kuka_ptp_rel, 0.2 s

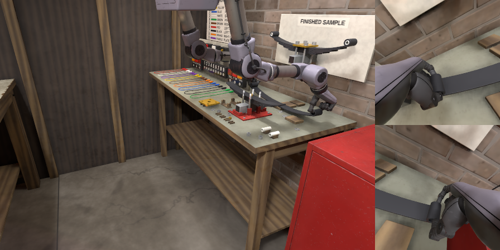R joints 12 -2 73 2 -49 11, 553 -239 919, 0 17 -99, 99 -15 -3, 23, tips 15 21 109, 23 74 110, 5 43 67, -11 40 59, -27 38 54. L joints 13 -2 72 3 -48 10, 556 238 918, 0 -17 -98, -99 -13 2, 0, tips 17 -42 104, 22 -53 105, 5 -44 66, -11 -40 58, -27 -38 54. Torso joints 758. Base. Camera -439 -984 1353, 37 83 -41, 91 -41 -1

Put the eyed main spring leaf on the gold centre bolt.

R: GRIP(22.2)
R: SET_thumb({thumb_x -1.5, thumb_y -11.5, thumb_z 3.1})
R: SET_index({index_x 0.5, index_y 10.8, index_z 3.4})
R: SET_middle({middle_x 0.0, middle_y 0.0, middle_z 1.7})
R: SET_ring({ring_x -0.1, ring_y 0.0, ring_z 1.9})
L: SET_thumb({thumb_x 0.3, thumb_y -4.1, thumb_z -0.9})
L: SET_index({index_x -0.2, index_y 2.9, index_z -1.4})
L: SET_middle({middle_x 0.0, middle_y -0.1, middle_z -1.8})
L: SET_little({little_x 0.0, little_y -0.6, little_z -1.2})
